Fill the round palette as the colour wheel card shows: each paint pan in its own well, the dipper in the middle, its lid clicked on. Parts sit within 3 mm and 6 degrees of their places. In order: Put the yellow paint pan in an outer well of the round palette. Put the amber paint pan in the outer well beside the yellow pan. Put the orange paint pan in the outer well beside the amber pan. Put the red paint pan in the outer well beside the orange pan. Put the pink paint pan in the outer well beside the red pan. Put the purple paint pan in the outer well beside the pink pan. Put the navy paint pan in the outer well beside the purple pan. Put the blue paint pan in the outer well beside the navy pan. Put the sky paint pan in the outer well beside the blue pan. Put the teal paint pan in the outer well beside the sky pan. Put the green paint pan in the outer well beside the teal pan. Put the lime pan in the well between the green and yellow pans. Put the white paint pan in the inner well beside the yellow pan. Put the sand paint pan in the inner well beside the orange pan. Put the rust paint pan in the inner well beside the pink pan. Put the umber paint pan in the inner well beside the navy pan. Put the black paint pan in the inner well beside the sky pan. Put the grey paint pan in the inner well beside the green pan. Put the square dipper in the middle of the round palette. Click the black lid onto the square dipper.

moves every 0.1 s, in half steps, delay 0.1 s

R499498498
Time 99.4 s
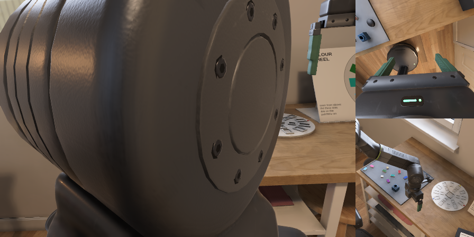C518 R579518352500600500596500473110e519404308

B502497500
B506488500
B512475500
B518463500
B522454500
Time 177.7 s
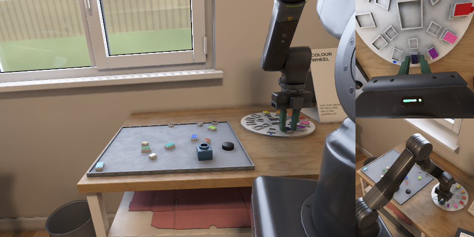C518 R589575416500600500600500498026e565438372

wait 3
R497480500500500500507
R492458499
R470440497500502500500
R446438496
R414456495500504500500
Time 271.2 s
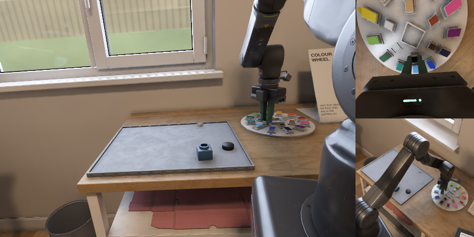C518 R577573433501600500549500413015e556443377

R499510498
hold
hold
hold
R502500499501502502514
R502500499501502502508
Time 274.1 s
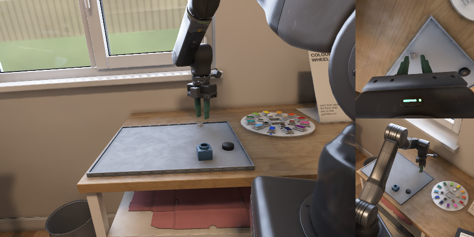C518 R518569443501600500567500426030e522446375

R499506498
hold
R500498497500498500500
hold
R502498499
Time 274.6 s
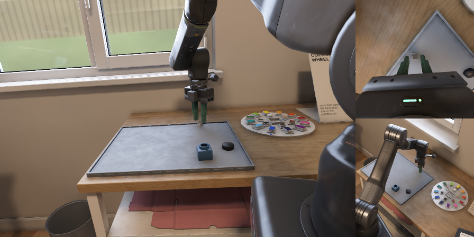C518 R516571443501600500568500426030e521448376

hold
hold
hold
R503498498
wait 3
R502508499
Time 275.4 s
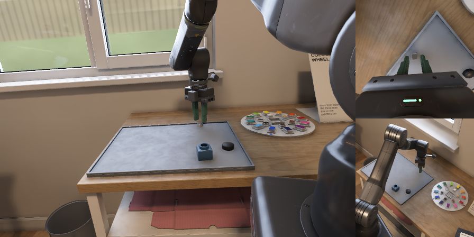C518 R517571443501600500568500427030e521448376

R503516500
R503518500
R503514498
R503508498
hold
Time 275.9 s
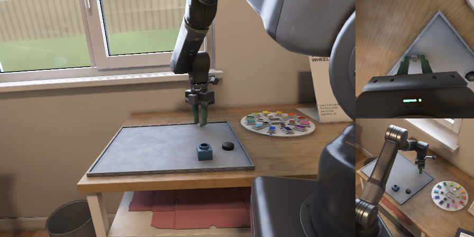C518 R517575444501600500568500427030e521451377

hold
R500498497500500500481
hold
hold
hold
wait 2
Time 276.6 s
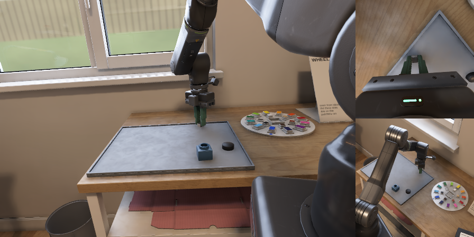C518 R517575444501600500568500427015e521451378

hold
R502498499501500502495
hold
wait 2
R503480498500502500500
R509462498500506500500
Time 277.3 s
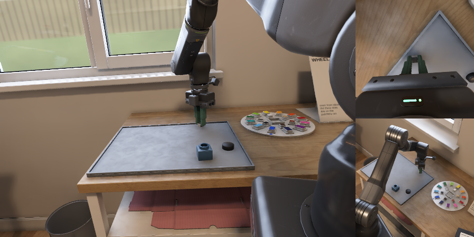C518 R517575444500600501568500427015e521451378

R527446499500516500500
R548444501500530500500
R580458502500546500500
R601478504500560500500
R614494504500568500500
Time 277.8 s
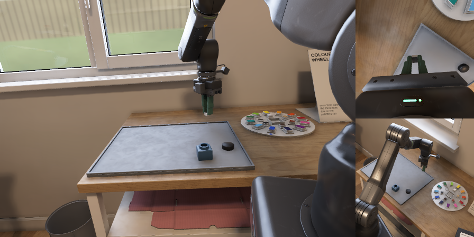C518 R527564444500600501550500414015e528443375

R616498507500572500500
R618500506500572500500
R618504506500572500500
R615514505502570499500
R608524506502564499500
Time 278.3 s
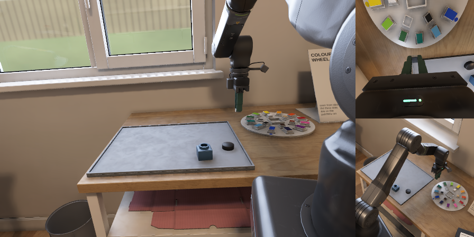C518 R558564446500600500487500401015e545443377

R585530503500550500500
R560530502500536500500
R533524500500520497500
R513516500
R502508499
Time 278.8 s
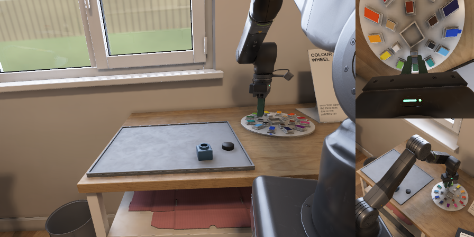C518 R578571447500600500449500414015e557450381

hold
hold
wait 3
R499500498
hold
hold
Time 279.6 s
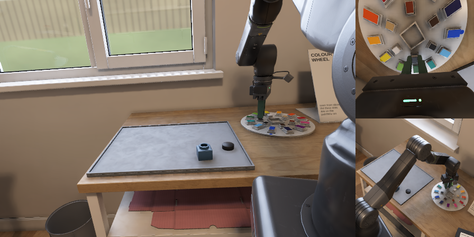C518 R578572447501600500448501414015e556451382

hold
R500502497
R500506497
R500510497
R499510498
hold
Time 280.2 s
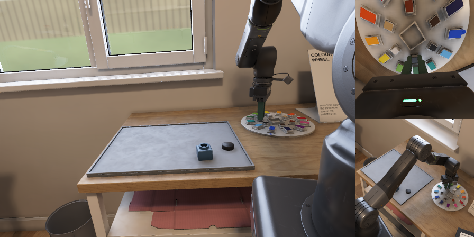C518 R578574447501600500448501414015e556452383

hold
R500500497501500502500
hold
hold
R499498498500500500514
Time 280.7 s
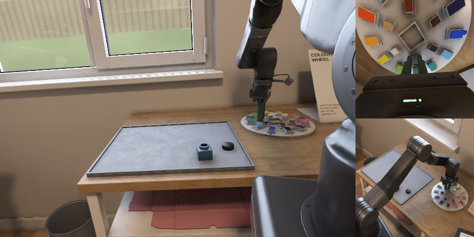C518 R578575447501600500449501414015e557452383

R499498498500500500508
hold
hold
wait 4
R500480497500500500531
R495458494
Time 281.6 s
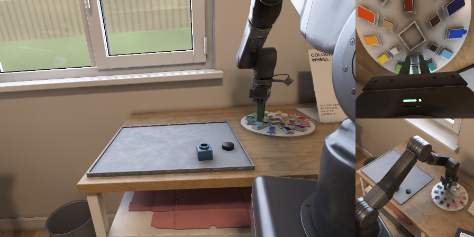C518 R578575447501600500449501414023e557452383

R481442479500496500500
R465440464500490500500
R445456444500484500500
R427476425500480500500
R416492413500478500500
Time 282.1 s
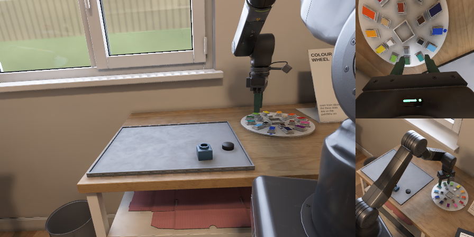C518 R570562440501600501454501411054e552440375

R412498408500476500500
R410500405498476501500
R410500405498476501500
R410500405500476500500
R411500407500476500500
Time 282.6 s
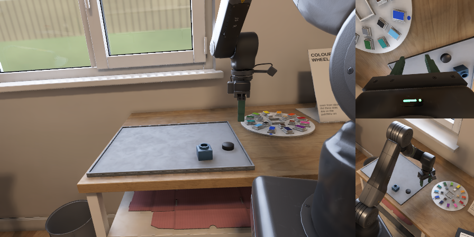C518 R547562416501600501475501403054e538428363

R412500408498476501500
R414500410498476501500
R416504413498478501500
R424508420498480501500
R441514436500484500500
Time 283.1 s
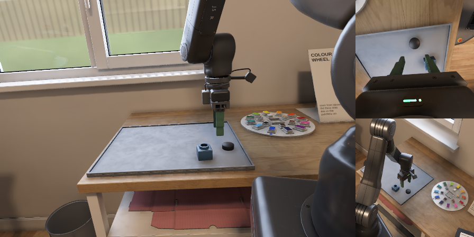C518 R523563393501600501496501400054e523421351

R460514458500488500500
R480510477
R493506490
R499504496
hold
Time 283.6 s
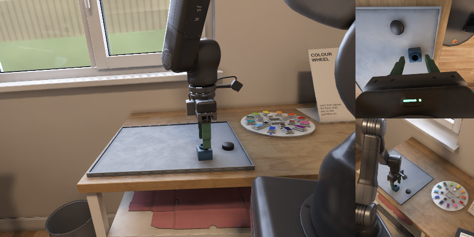C518 R514566383501600501505500400054e515421347

hold
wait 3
R503500500
hold
hold
hold
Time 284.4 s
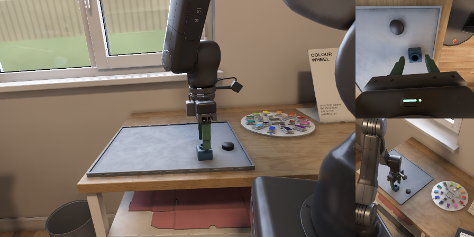C518 R514566383501600500505500400054e515422348

R502504499
R502512499500498500500
R502522499
R502526499
R502522499
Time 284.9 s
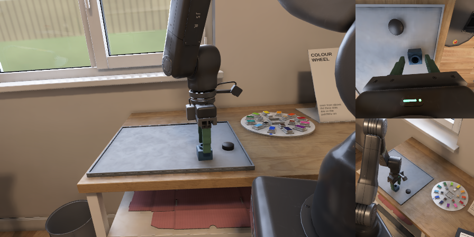C518 R514570383501600500506500400054e514424350

R502516499
R500508497
hold
hold
R502498499501500502478
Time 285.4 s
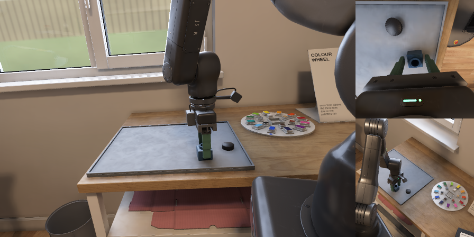C518 R513573383501600500506500400054e512427353

hold
hold
hold
hold
hold
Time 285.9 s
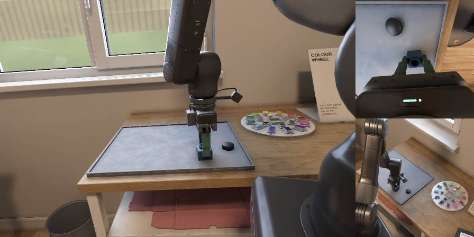C518 R514573383501600501506501400039e512427352

hold
R502500499500500500492
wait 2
R504482499
R508464504
R523448513
R542446528500502500500
R566460547
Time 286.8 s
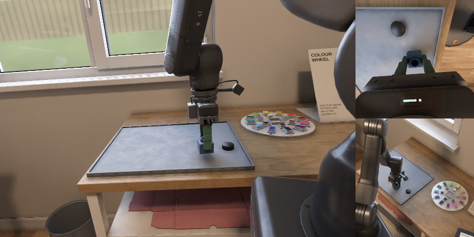C518 R516566384500600501506501400039e516422349

R587480565500502500500
R603494575500504500500
R609498580
R611500579500504497500
R608500579
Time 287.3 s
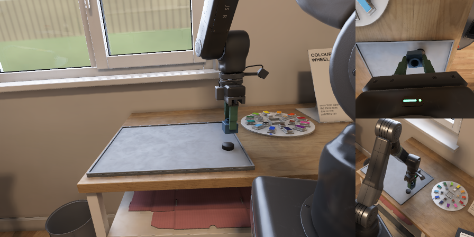C518 R538561401500600500503500400039e533422356

R609498580502502499500
R610498582500504500500
R610500582
R606504580502504499500
R601512576
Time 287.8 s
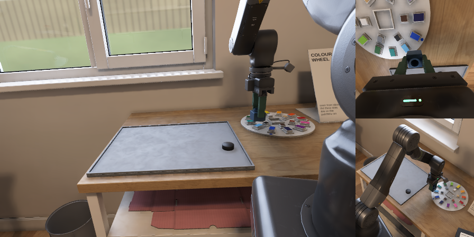C518 R568561423500600499500499400039e551431367

R592518568502502499500
R570524552502502499500
R548524536
R525520519
R509514506
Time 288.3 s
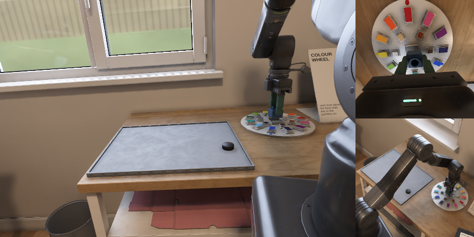C518 R589566439500600500498500400039e563444377

hold
hold
R499498498
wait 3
R499498498
hold
hold
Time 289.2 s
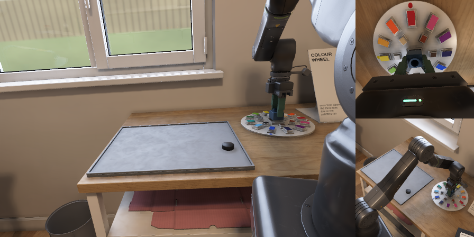C518 R590568440501600500498500400039e564446378

R499498498
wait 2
R499500498500502500500
R499504498
R499508498
R499508498
R499506498
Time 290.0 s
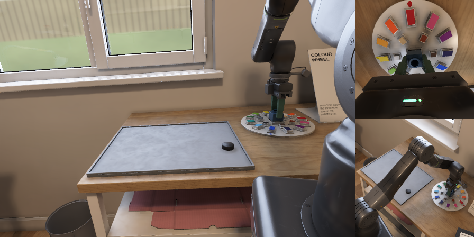C518 R590570440501600500497500400039e564446378

R499506498
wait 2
R500506497
R500504497
R502504496
R502504493
hold
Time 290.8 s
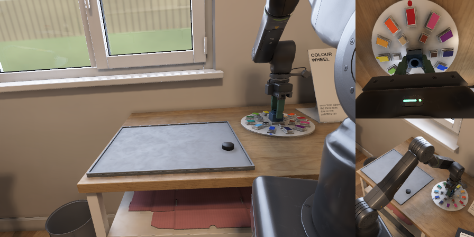C518 R590570440500600501498501400039e564447379

hold
hold
R500506497
hold
hold
hold
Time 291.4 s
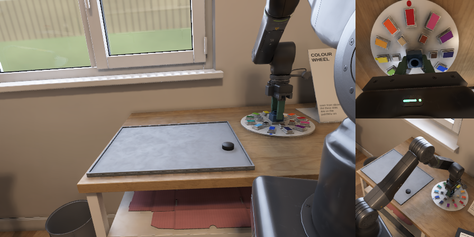C518 R590571440501600500497500400039e564447379

R500502497
R499506498
R499506498
R500502497500500500514
R500500497500500500508
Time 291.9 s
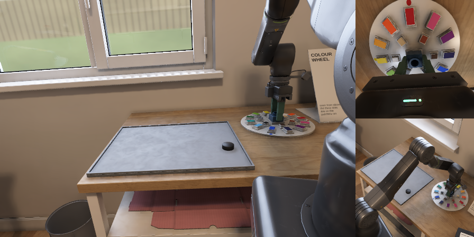C518 R590572440501600500497500400039e564448379

hold
hold
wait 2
R500480500500500500503
R499460498
R492444493
